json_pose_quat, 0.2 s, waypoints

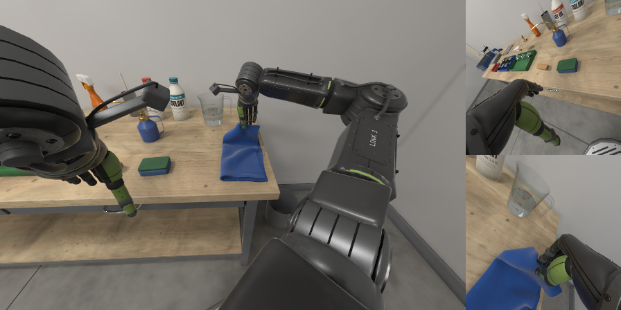R 435 -511 95, -3 -5 -100, 68 -74 1, 1, tips 15 31 124, 21 47 125, 3 48 126, -12 47 121, -28 49 110. L 357 -55 165, 0 0 -100, -100 0 0, 96, tips 15 12 123, 21 -106 124, 4 -106 125, -13 -107 122, -28 -104 102. Head -47 39. Camera 79 -66 394, 53 -57 -63, -73 -68 0
{"right": {"position": [0.435, -0.511, 0.095], "rotation": [0.017, 0.931, 0.363, -0.025], "gripper": 0.001, "thumb": [0.015, 0.031, 0.124], "index": [0.021, 0.047, 0.125], "middle": [0.003, 0.048, 0.126], "ring": [-0.012, 0.047, 0.121], "little": [-0.028, 0.049, 0.110]}, "left": {"position": [0.357, -0.055, 0.165], "rotation": [0.000, -0.707, 0.707, 0.001], "gripper": 0.096, "thumb": [0.015, 0.012, 0.123], "index": [0.021, -0.106, 0.124], "middle": [0.004, -0.106, 0.125], "ring": [-0.013, -0.107, 0.122], "little": [-0.028, -0.104, 0.102]}, "head": [-0.823, 0.678]}

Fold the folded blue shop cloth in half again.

{"right": {"position": [0.421, -0.496, 0.102], "rotation": [0.028, 0.931, 0.363, -0.030], "gripper": 0.000, "thumb": [0.021, 0.076, 0.100], "index": [0.018, 0.024, 0.111], "middle": [0.005, 0.035, 0.118], "little": [-0.028, 0.050, 0.110]}, "left": {"rotation": [0.000, -0.707, 0.707, 0.000]}}
